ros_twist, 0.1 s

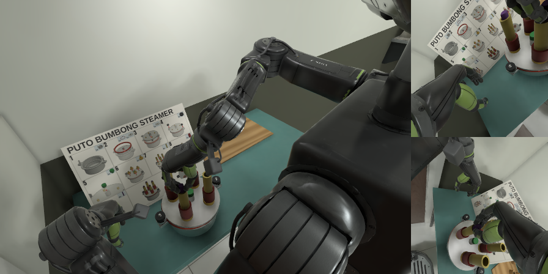R 320 199 1048, 2 2 -100, 72 69 3, 7, tips 15 35 124, 24 56 125, 6 57 125, -10 42 58, -22 41 52. L 369 369 972, 0 0 -100, -93 36 0, 41, tips 15 -19 124, 23 -75 125, 6 -75 125, -10 -40 66, -22 -39 60. Base. Camera 11 356 1470, 61 -49 -62, -66 -75 -6

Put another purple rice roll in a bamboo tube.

right_twist: {linear: {x: 0.000, y: 0.002, z: -0.005}, angular: {x: 0.00, y: 0.00, z: 0.00}}
right_gripper: {position: 0.000}
right_thumb: {thumb_x: 0.000, thumb_y: 0.000, thumb_z: 0.000}
right_index: {index_x: 0.000, index_y: 0.000, index_z: 0.000}
right_middle: {middle_x: 0.000, middle_y: 0.000, middle_z: 0.000}
right_ring: {ring_x: 0.000, ring_y: 0.000, ring_z: 0.000}
right_little: {little_x: 0.000, little_y: 0.000, little_z: 0.000}
left_twist: {linear: {x: 0.000, y: 0.000, z: 0.000}, angular: {x: 0.00, y: 0.00, z: 0.00}}
left_gripper: {position: 0.041}
left_thumb: {thumb_x: 0.000, thumb_y: 0.000, thumb_z: 0.000}
left_index: {index_x: 0.000, index_y: 0.000, index_z: 0.000}
left_middle: {middle_x: 0.000, middle_y: 0.000, middle_z: 0.000}
left_ring: {ring_x: 0.000, ring_y: 0.000, ring_z: 0.000}
left_little: {little_x: 0.000, little_y: 0.000, little_z: 0.000}
cmd_vel: {linear: {x: 0.000, y: 0.000}, angular: {z: 0.00}}
